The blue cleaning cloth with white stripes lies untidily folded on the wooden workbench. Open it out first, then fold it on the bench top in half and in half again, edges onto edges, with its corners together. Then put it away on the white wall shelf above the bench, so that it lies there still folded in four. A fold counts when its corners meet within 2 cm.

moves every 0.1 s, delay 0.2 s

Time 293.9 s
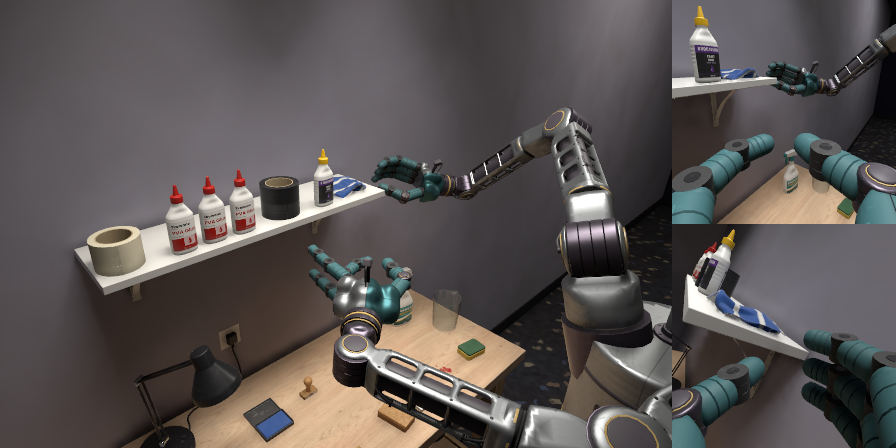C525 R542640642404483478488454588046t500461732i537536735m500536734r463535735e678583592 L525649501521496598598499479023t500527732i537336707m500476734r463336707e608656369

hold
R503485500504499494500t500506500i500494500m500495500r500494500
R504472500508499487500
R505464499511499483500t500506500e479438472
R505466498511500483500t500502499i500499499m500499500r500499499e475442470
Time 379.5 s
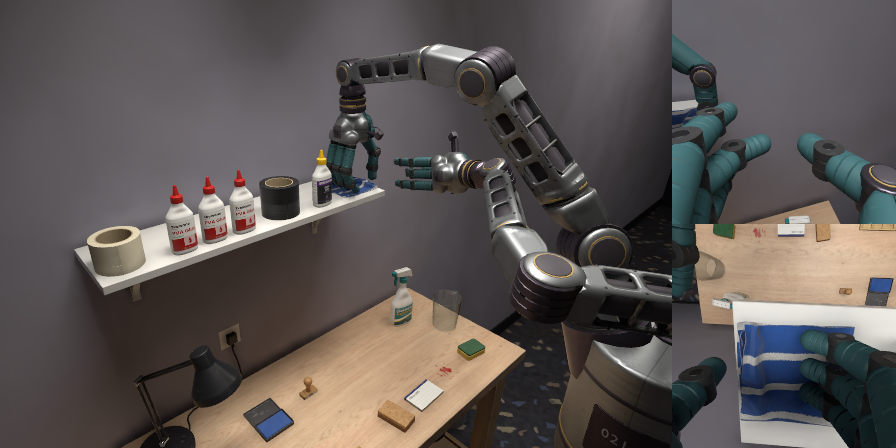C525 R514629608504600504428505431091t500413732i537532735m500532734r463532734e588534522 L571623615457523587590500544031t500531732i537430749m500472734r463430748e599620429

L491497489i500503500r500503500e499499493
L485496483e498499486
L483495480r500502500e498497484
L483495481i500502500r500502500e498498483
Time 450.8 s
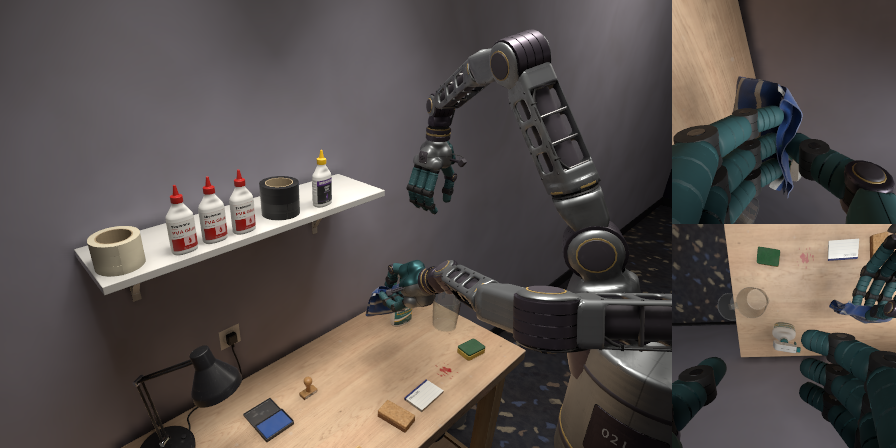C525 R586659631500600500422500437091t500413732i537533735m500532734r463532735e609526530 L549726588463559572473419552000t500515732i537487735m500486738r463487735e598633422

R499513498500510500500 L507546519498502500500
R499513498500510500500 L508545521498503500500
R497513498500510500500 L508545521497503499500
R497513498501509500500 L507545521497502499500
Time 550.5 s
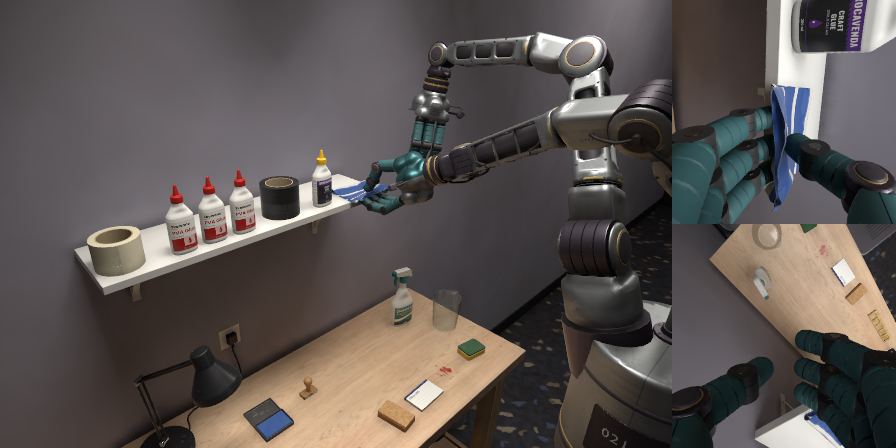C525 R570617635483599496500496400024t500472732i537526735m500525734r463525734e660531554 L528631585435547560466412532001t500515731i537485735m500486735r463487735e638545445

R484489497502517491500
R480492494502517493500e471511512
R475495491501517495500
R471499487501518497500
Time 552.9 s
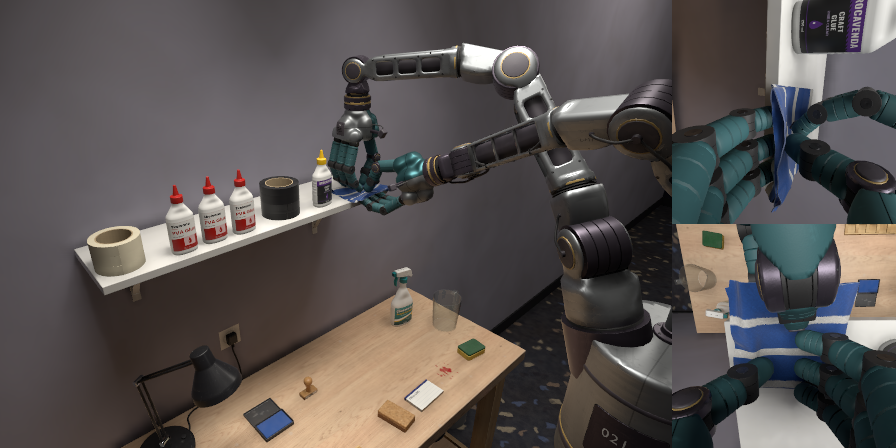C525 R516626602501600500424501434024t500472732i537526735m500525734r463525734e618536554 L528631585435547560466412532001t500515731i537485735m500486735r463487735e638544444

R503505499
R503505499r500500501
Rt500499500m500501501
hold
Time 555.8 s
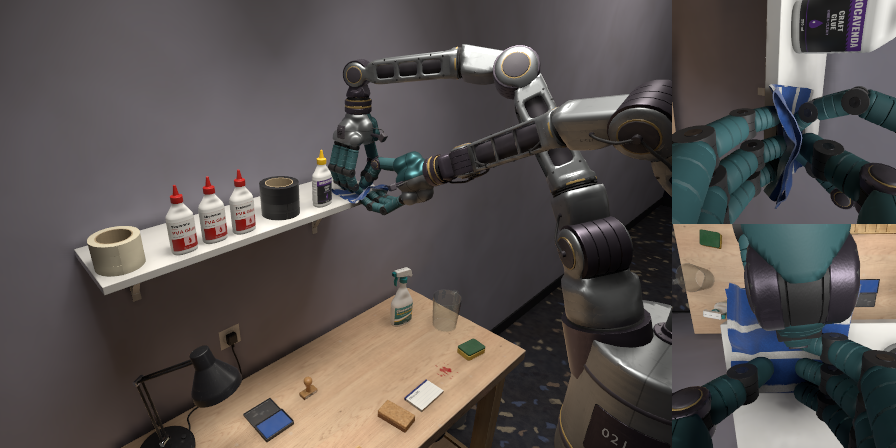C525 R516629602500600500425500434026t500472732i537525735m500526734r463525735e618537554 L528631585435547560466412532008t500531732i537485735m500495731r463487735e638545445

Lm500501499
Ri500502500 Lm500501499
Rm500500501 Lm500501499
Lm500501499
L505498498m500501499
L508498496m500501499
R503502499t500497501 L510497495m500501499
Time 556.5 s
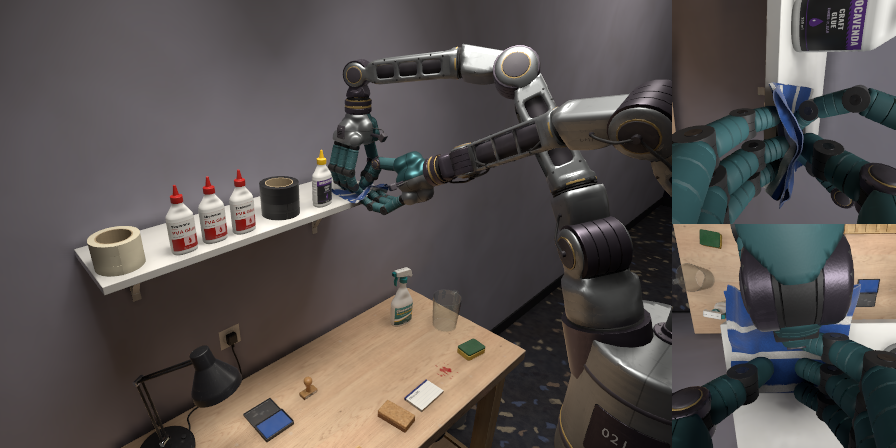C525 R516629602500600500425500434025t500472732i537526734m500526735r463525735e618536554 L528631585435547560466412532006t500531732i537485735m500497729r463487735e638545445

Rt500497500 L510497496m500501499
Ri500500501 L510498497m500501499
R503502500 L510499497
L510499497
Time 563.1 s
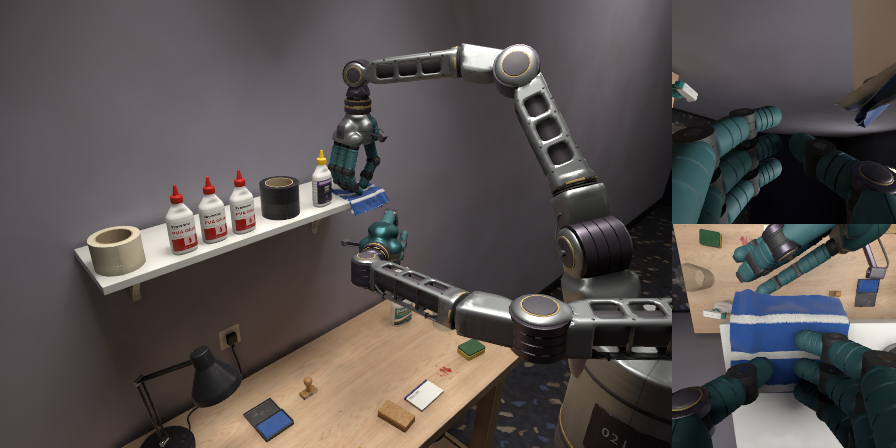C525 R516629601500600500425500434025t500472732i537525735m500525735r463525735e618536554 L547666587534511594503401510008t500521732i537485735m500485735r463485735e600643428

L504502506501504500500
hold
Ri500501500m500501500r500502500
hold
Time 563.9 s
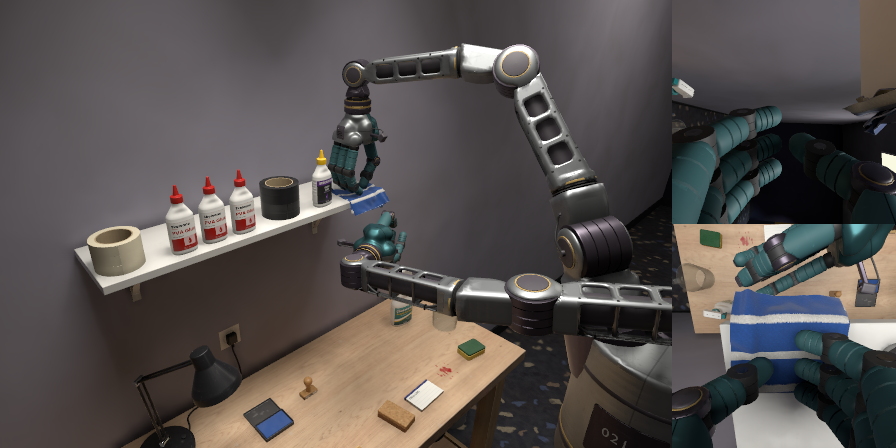C525 R516629602501600500425501434025t500472732i537525734m500525734r463525734e618536554 L546667589540509591504400508008t500521732i537485735m500485735r463485735e605644450

hold
Rt500499501 L504497499
Rt500501500i500499500m500499500r500499500 L502494498499497500500
Rt500504499i500498499m500498499r500498499 L504493495499495501500
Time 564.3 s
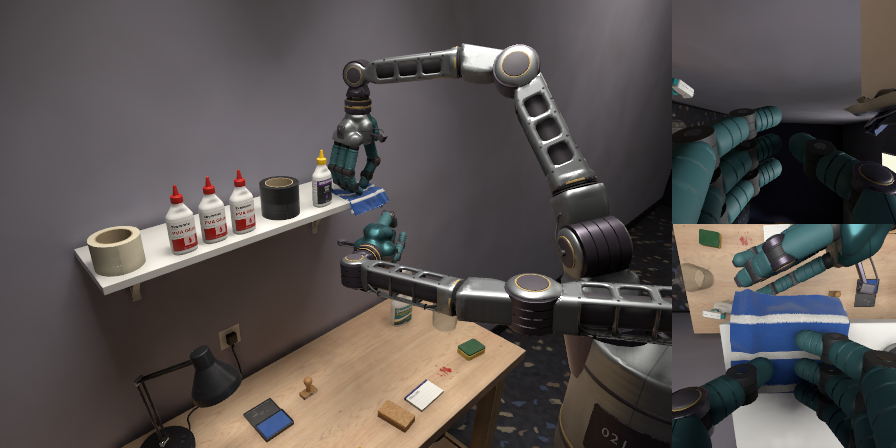C525 R516629602500600500425500434025t500472731i537525734m500525735r463525734e618536554 L546667590540509591504400508008t500521732i537485735m500485735r463485735e605644450

Rt500505498i500497499r500498499 L505493490499493501500
Rt500504499 L505493490499493500500
Ri500499500r500499500 L505493492498493500500
L505492492497492500500e494489465
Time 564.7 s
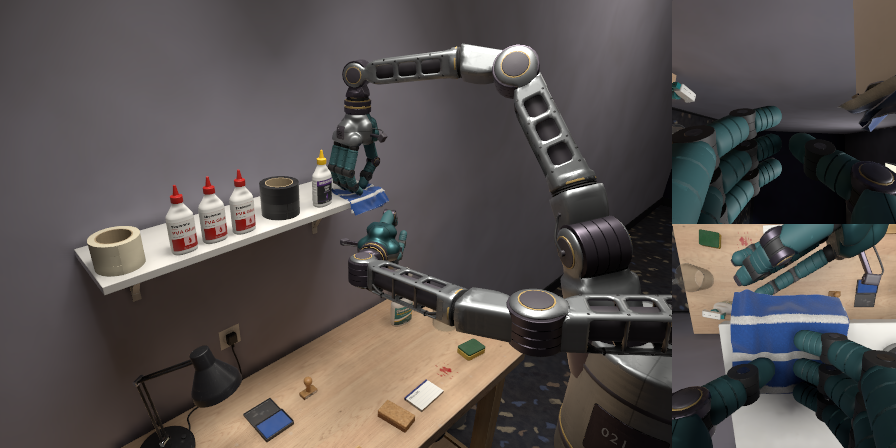C525 R516629601500600500425500434020t500475730i537524734m500523734r463524733e618536554 L546666588533510594503401510008t500521732i537485735m500485735r463485735e601643434

Rt500500501 L505490489497489500500
Rt500499501r500500501 L505488486496486501500
Rt500498501m500500501 L505485484496484501500
Ri500500501 L506485484495483500500
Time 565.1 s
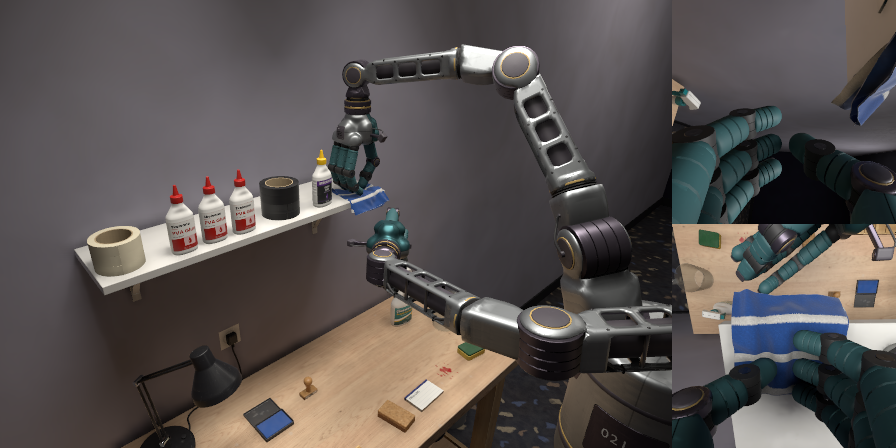C525 R516629601500600500425500434018t500477730i537523734m500523733r463523733e618537554 L547663585519514597501401514008t500521732i537485735m500485735r463485735e598640414

Rr500501501 L507485485495483500500
Rt500498501 L507484488495484500500
R504501501 L506484490495484500500
L505482493494484500500
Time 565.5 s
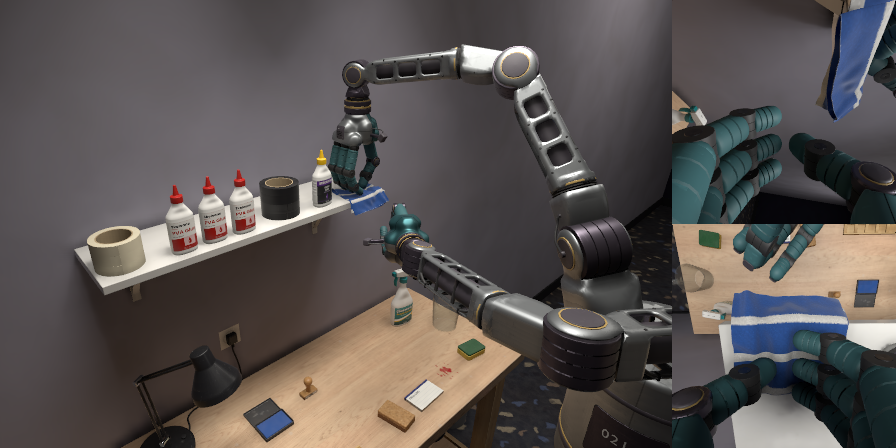C525 R516629601500600500425500434018t500476731i537523734m500523734r463522734e618537554 L548658579493520598497402519008t500521732i537485735m500485735r463485735e598626394

L504477496494484500500
L503472498493484499500e519416525
L501467503493484497500e525413537
L500463508492483496500e533412547
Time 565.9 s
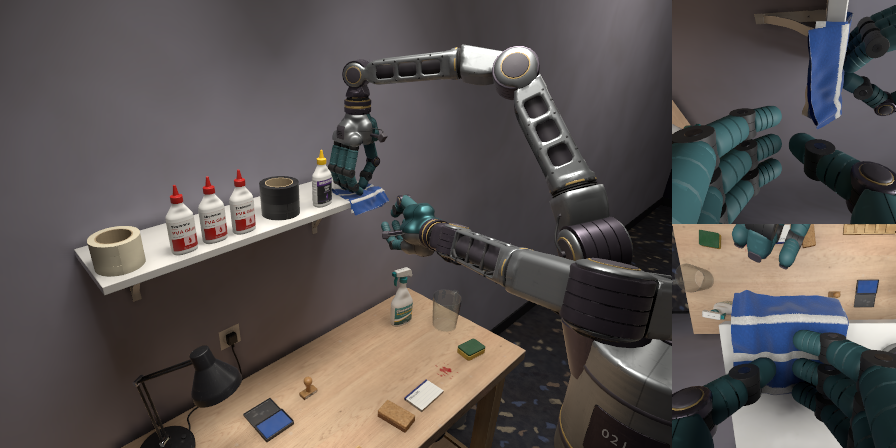C525 R516629601500600500425500434019t500475731i537523734m500523734r463523734e618537554 L548650575470526592492403524008t500521732i537485735m500485735r463485735e602600391

L499461512492483497500e542412558
L499464513492483497500e548419563
L496467516493486497500e548434563
L494474517494488497500
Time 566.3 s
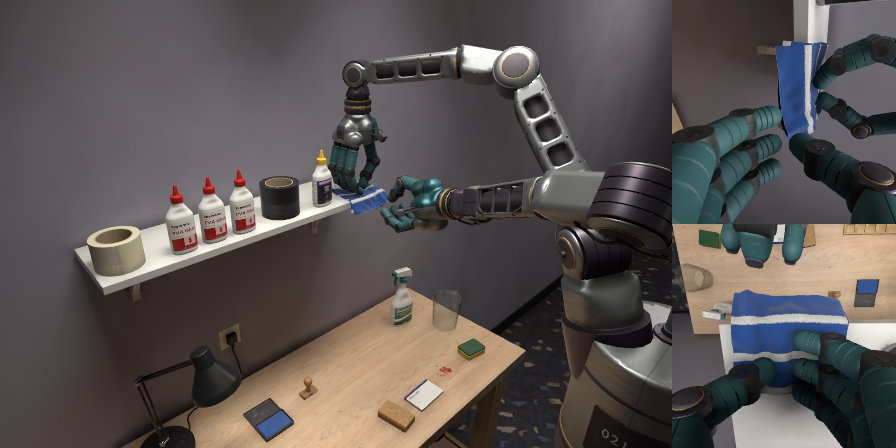C525 R516629601500600500425500434019t500475731i537523734m500523734r463523734e618537554 L546637578451535580481406529008t500521732i537485735m500485735r463485735e613568405

Rt500498501 L491479517495491498500
L491485517496494498500
L490489518497496499500
L489492518497497499500
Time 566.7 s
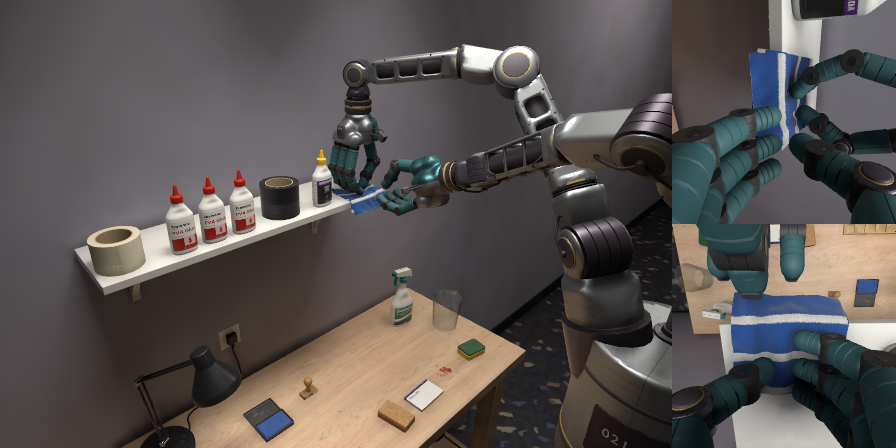C525 R516629601500600500425500434019t500475731i537523734m500523734r463523734e618537554 L541629584442542569472409532008t500521732i537485735m500485735r463485735e630548426

L489493518497497499500
L491491518498497499500
L496493513e521498538
Le512500522
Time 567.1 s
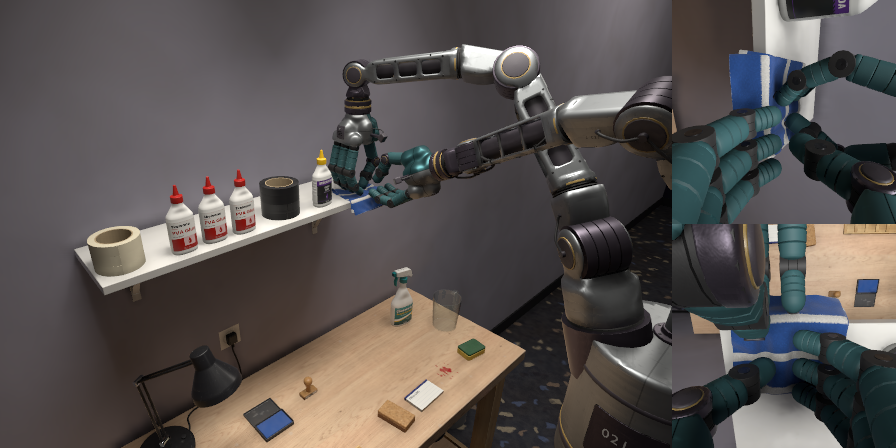C525 R516629601500600500425500434019t500475731i537523734m500523734r463523734e618537554 L535627590440546566469411534008t500521732i537485735m500485735r463485735e639543442

L503497502e502503511
L502497500e499504507
Le498504506
hold
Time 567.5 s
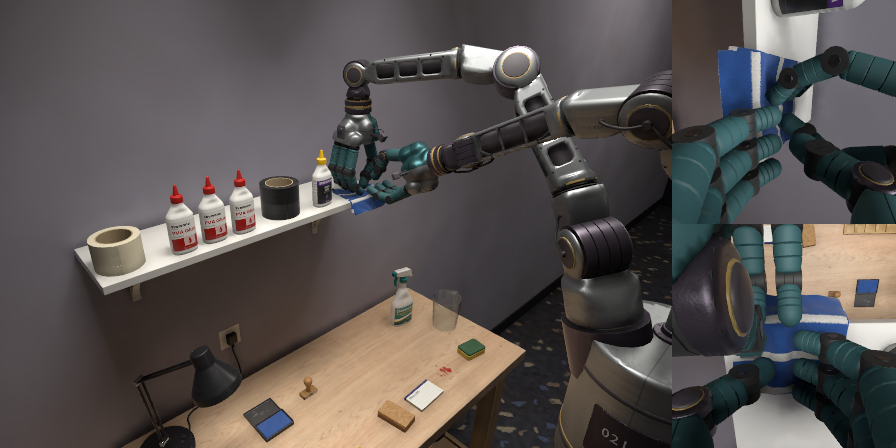C525 R516629602500600500425500434019t500475731i537523734m500523734r463523734e618537554 L534625593440547564468412534008t500521732i537485735m500485735r463485735e645541450

hold
R501501502 L501502501
R498501504i500501500m500501500 L500504503
R496501507t500497500i500503500m500503500r500503500 L498505504
R495501508t500496500i500504500m500504500r500504500 L498504505
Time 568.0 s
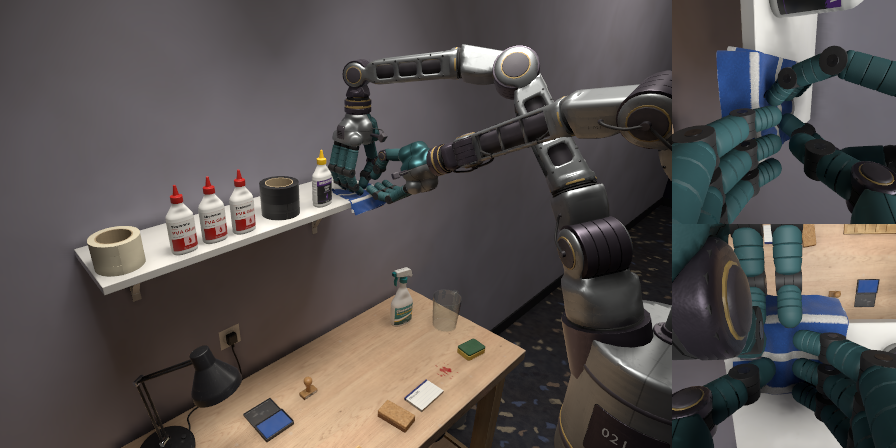C525 R516629602500600500425500434020t500475731i537523734m500523734r463523734e618537555 L534625593439547564468412534008t500521732i537485735m500485735r463485735e644542450

R496501507t500495500i500504500m500504500r500505500 L499503503
R496501506t500496501i500504501m500504501r500504501 L501501502
R497501505t500496501r500504501 L501500500
R497501506m500503501 L501500500
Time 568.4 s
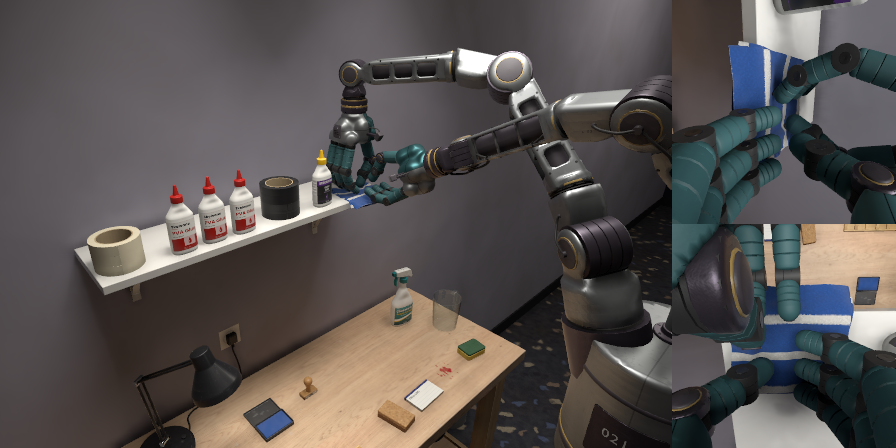C525 R513629605501600500425500434025t500472731i537526734m500525734r463525734e615541558 L532628595439547564468412534008t500521732i537485735m500485735r463485735e643544452

R496501507m500503501r500503501
R496502507t500497501i500502500m500503501
R498502504
Rm500503501
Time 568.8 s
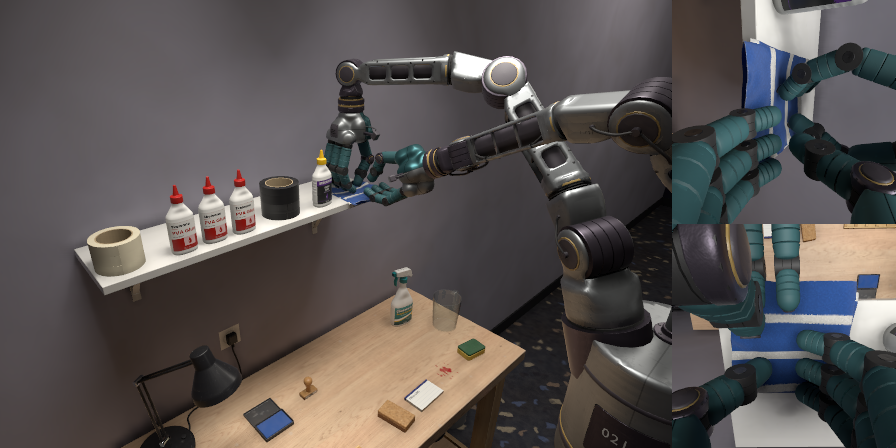C525 R511629607501600499425500434028t500471731i537527735m500527734r463527734e613544560 L532628595439547564468412534008t500521732i537485735m500485735r463485735e642544452

Rt500497502r500503502
hold
hold
Rm500503501
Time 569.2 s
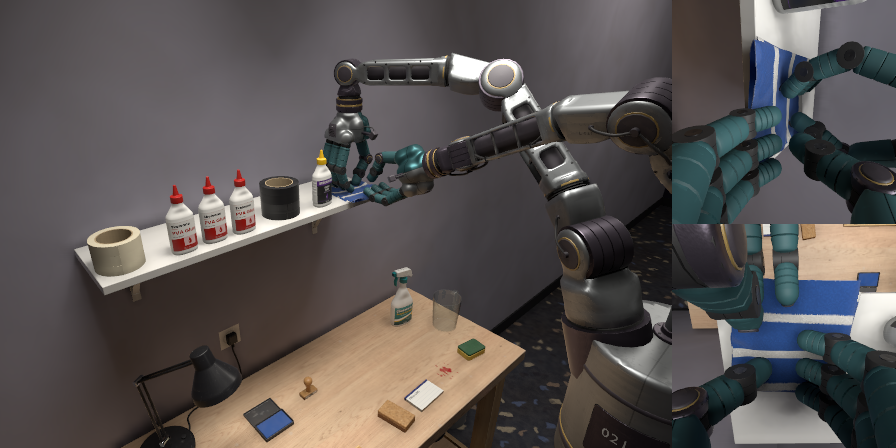C525 R510629608500600500424500434028t500470731i537528734m500527734r463527734e612545561 L532628596439547564468412534007t500521732i537485735m500485734r463485735e642544452

Rt500496501 L502500499
Ri500500501 L502501499
hold
hold
R503502501
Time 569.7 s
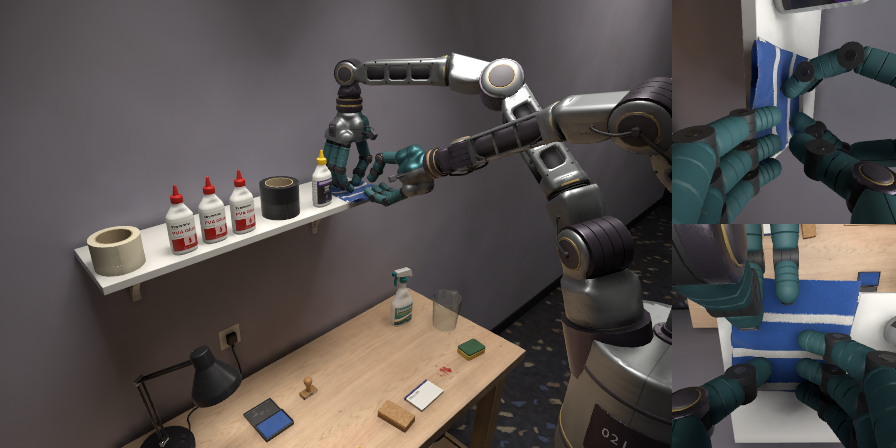C525 R510628608500600500425500434029t500470732i537528734m500527734r463527735e612545561 L532628595439547564468412534007t500521732i537485735m500485735r463485735e642544452

hold
R502502502
R500502504 L501500499
R498502506
R496502507r500503501 L501501499
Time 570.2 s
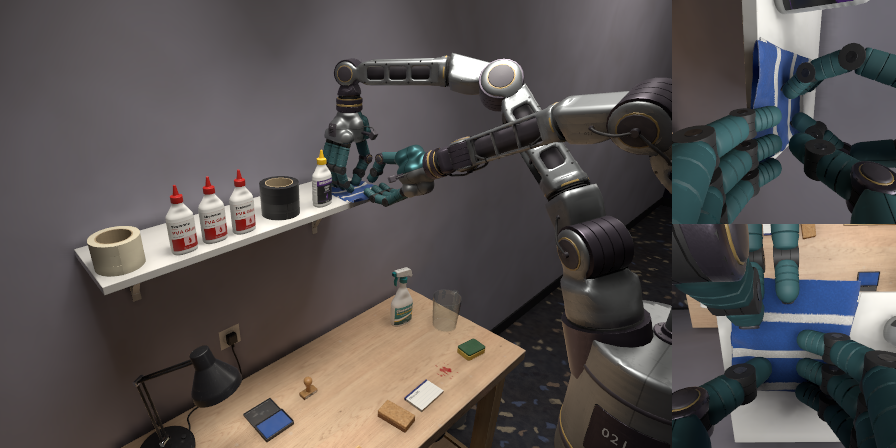C525 R510628608500600500425500434029t500470732i537528735m500528735r463527735e612545561 L532629595439547564468412534007t500521732i537485735m500485735r463485735e642545452

R495502507i500500499
R496502506m500502501
R496502506
R496502507
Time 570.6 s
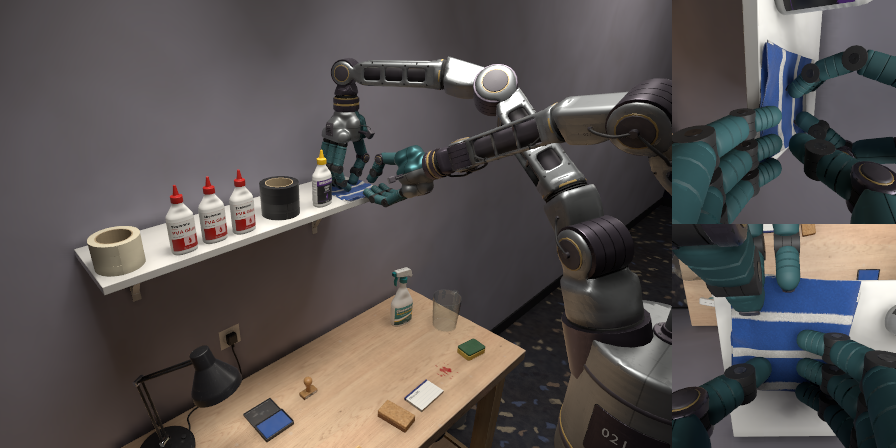C525 R507628611500600499425500434030t500470732i537527735m500528735r463527735e609549563 L531629595439547564468412534007t500521732i537485735m500486734r463485735e641545452

R495502507
R495502508
R494502507m500501501
R495503507
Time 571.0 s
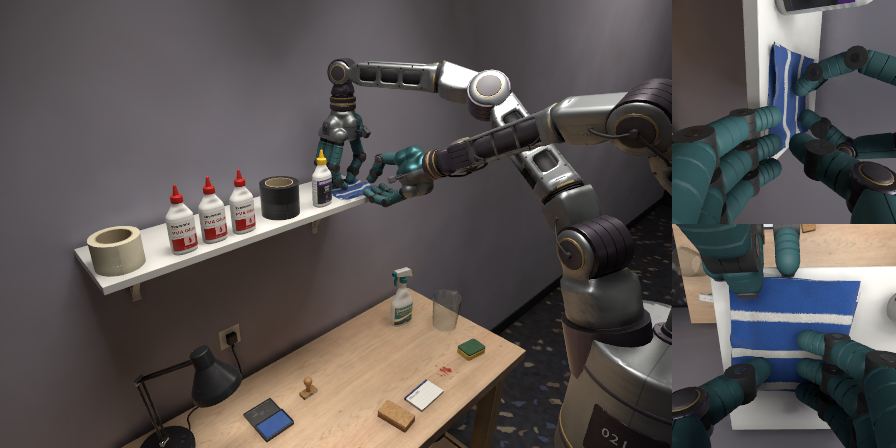C525 R504628614500600499425500434030t500470732i537527734m500528735r463527735e605552565 L531629595439547564468412534007t500521732i537485735m500485734r463485735e641545452

R497503505t500498500
Rm500502500
Rr500504500
Rm500502500
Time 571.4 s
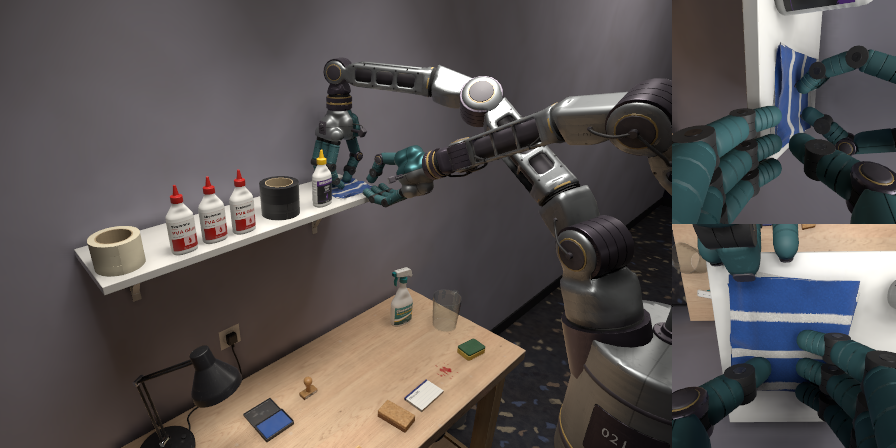C525 R502628616500600499425500434029t500469732i537527734m500527735r463527735e601557566 L531629595439547564468412534007t500521732i537485735m500485734r463485735e641545452

hold
Rr500503501 L505498494
Rt500502500m500499500r500499500 L510495485
Rt500505499i500498500m500497500r500497500 L513494477
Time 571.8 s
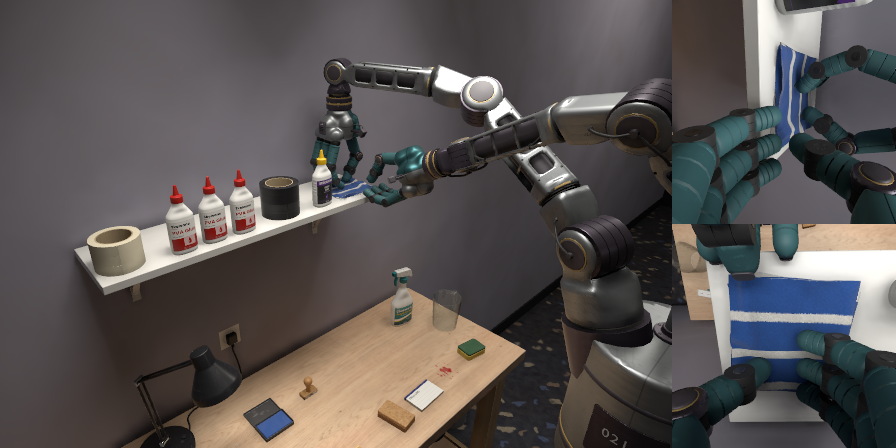C525 R502628616500600500425500434030t500470731i537527734m500528734r463528734e601557566 L532629595439547564468412534007t500521732i537485735m500485734r463485735e641545452

R502502499t500506498m500497499 L513495475502502502500
Ri500497499m500497499 L512497476504503503500
Rt500503499i500498500r500498500 L510497476506503504500
Rt500500501i500499500m500499500r500500501 L511496475507504505500
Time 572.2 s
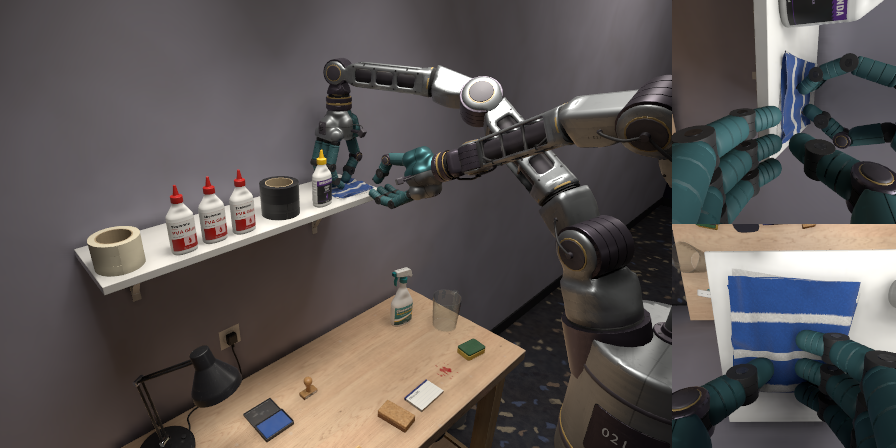C525 R502629616500600500425500434023t500474730i537526734m500525734r463526734e601557566 L536627586438544565471410533008t500521732i537485735m500485735r463485735e639542440

Rt500498501i500501501m500500501 L512495475507505505500
L511494477507505505500
Rt500498501 L507495487
hold
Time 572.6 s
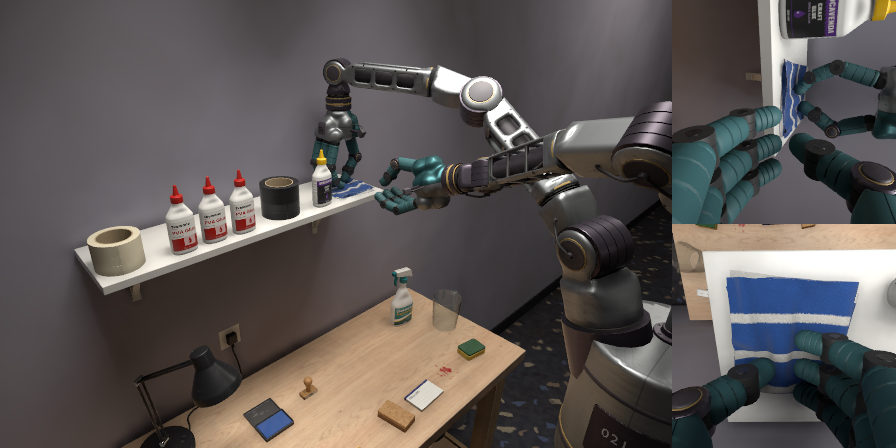C525 R501629616500600500425500434021t500474730i537525734m500524734r463524734e601557566 L541625576439534571478406527008t500521732i537485735m500485735r463485735e627549418

hold
R504501501
L502498499
Rt500498501
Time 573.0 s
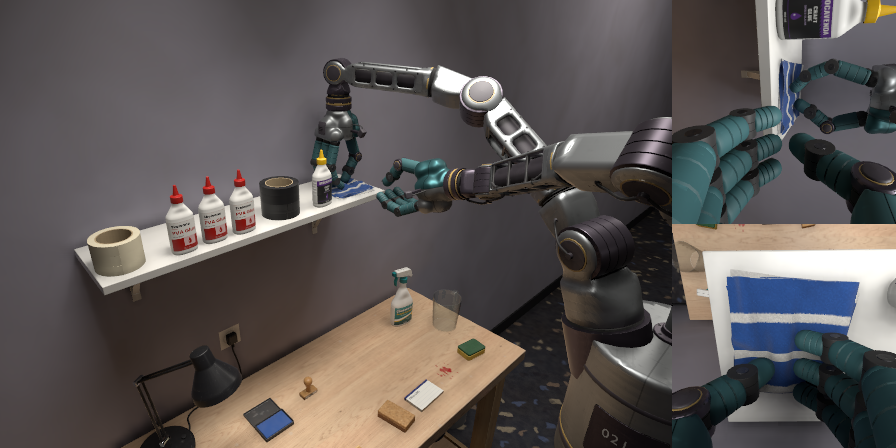C525 R501629616500600500425500434022t500474731i537525734m500524734r463524734e601557566 L541625575440532573480405525008t500521732i537485735m500485735r463485735e623554411

L502497498
L502496499
hold
hold
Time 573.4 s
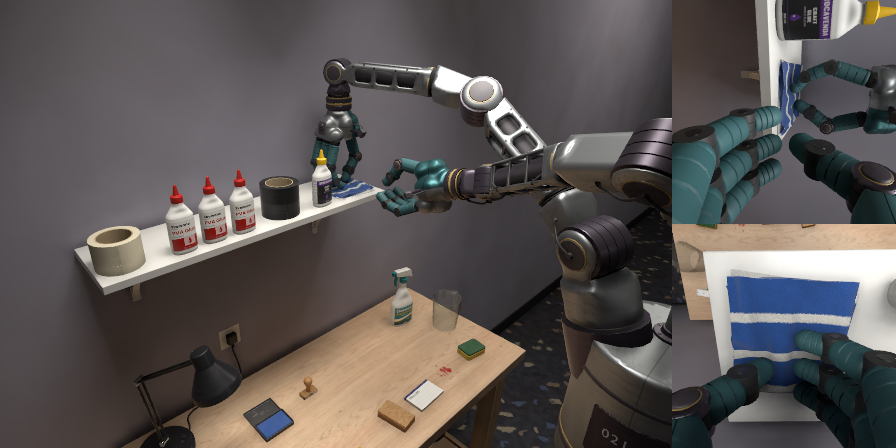C525 R501629616500600500425500434023t500473731i537525734m500524734r463524734e601557566 L541624574440531573480405524008t500521732i537485735m500485735r463485735e623554410

R503502500
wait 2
R503501501t500497501i500502501m500502501r500503501
Rt500496501i500503501m500504501r500504501
Rt500495501r500505501
